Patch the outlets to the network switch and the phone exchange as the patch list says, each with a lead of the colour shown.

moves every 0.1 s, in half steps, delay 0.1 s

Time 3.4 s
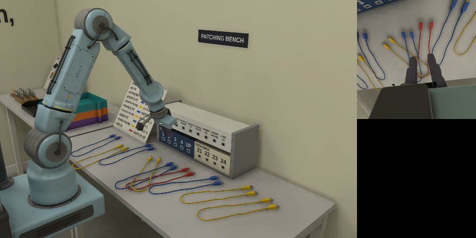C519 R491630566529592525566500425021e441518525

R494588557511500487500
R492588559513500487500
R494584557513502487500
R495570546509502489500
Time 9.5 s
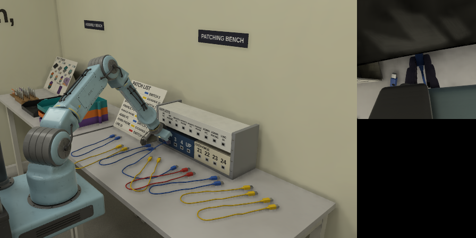C519 R488663631544582538566500425014e429559573

hold
hold
R496498494500502500515
R496498494500502500508
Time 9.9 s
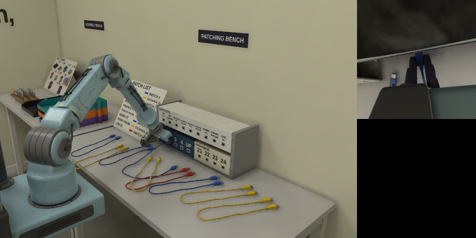C519 R488663631544581539566500425014e430559573

hold
hold
R498500500
R496500500
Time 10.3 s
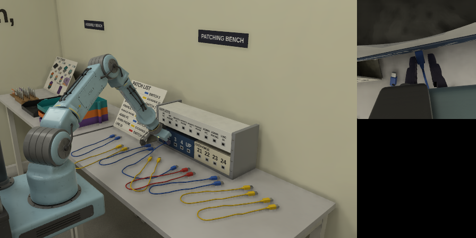C519 R488663630544581538565500424022e429558573

R492490497
R487472487
R495466464500504500500
R518478437498508500500
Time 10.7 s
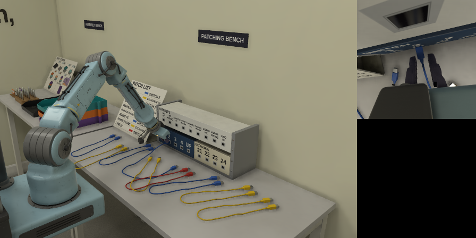C519 R486658626545581538564500423022e427553571

R532492418498510500500
R534502409500510502500
R535510403500512502500
R539514405498512502500
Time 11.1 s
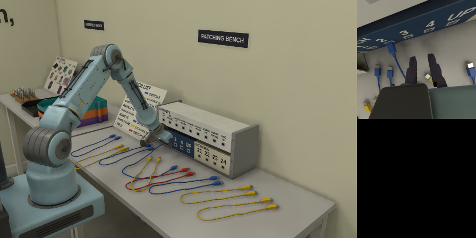C519 R492657610546582534559500419022e435547564

R537516407498510500500e569488451
R537512407500512500500e567488449
R536508411500512502500
R536508413498510502500
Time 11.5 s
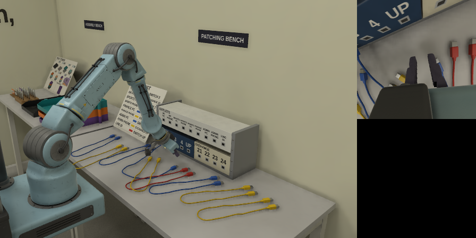C519 R500660589549582529551500414022e449544553

R534506421498510502500
R526504438500508500500
R515504463500504500500
R507502485
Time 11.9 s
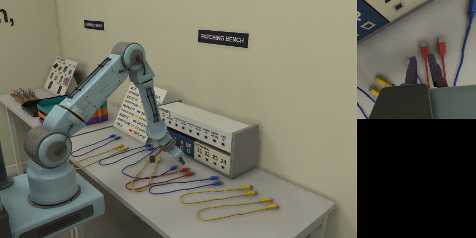C519 R507661573550583526546500411022e460542543

hold
hold
R504518500
R506536502
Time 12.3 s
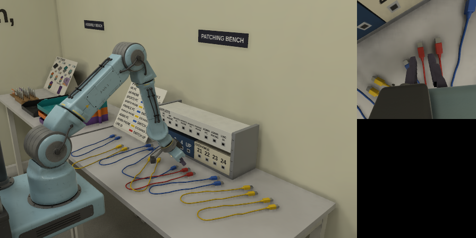C519 R508663573550583525546500411022e461544543

R508538501
R506528502
R504522502
R502520502
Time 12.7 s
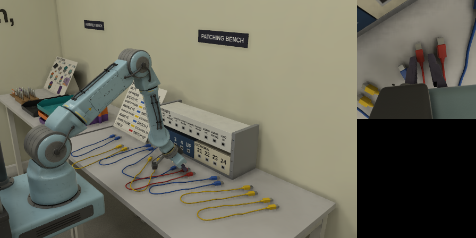C519 R509670573550583525545500411022e465550545

R500510502
hold
R500502502500500500486
hold
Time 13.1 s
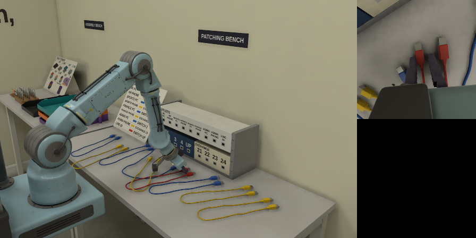C519 R509671573550583525545500411020e465551545

hold
hold
hold
hold
R500496500
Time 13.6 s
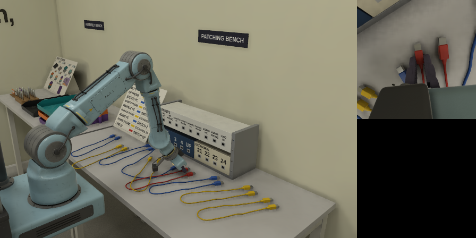C519 R509671573550583525545500411014e465551546

R500476500
R498450502
R489432513500496500500
R480432529500492500500
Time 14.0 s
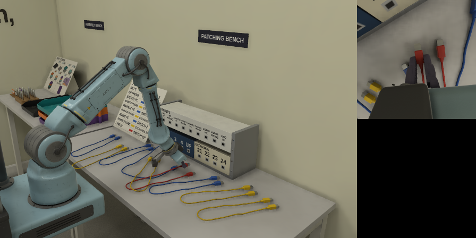C519 R508661575550583526547500412014e460543543

R468458552500488500500
R459484573500484500500
R469506576500478500500
R489518569500476500500
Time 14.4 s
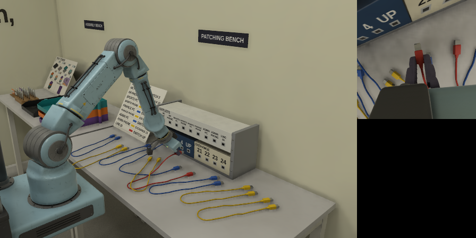C519 R501657589546583532557500418014e452540548

R516530553500482500500
R533534540500488500500
R534526526
R524512520502498500500
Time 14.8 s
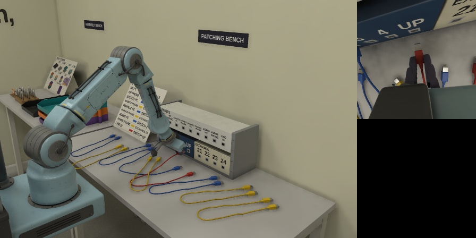C519 R506663598542583536565500424014e458549551

R511502511
hold
hold
hold
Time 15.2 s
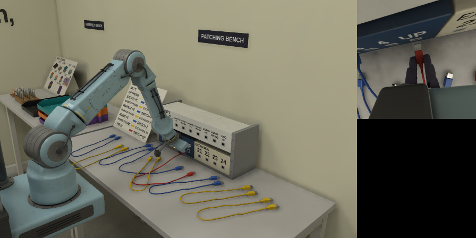C519 R507663599542583537565500424014e458550552

hold
R502502504
R507502508
R511500509
R513498509
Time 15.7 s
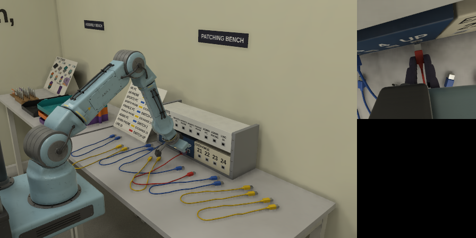C519 R509663601542583537565500424014e459551552

R515500511
R519500515
R519500515
R517500513
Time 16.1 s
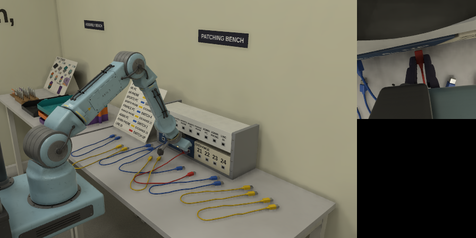C519 R511663603542583536565500424014e459552553

R513500509
hold
R506502504
R502502498
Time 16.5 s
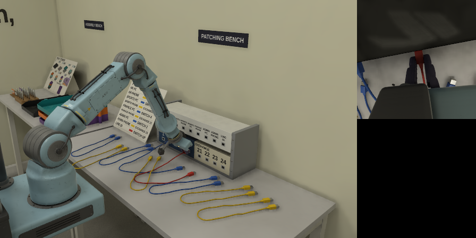C519 R511663603542583536565500424014e459552553

R500502498
hold
R500502498
hold
R500502498498500500514
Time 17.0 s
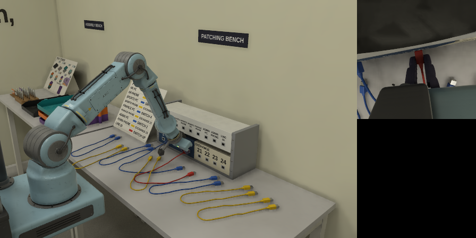C519 R511663603543583537566500425014e459552553

R500502498498500500508
hold
hold
hold
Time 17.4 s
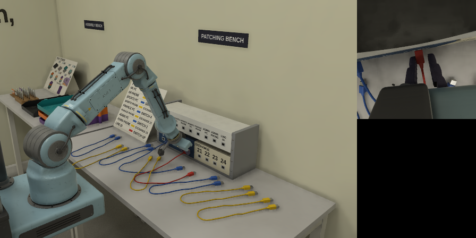C519 R511663603543583537566500425022e459552553

R498498498
R494494498
R489476491
R486462479
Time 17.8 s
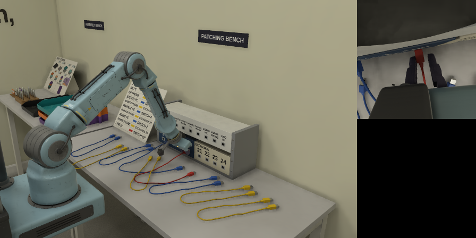C519 R510663602542583536566500425022e457550552

R496472448500504500500
R508490421500506502500
R513502405500504502500
R513510401500504500500
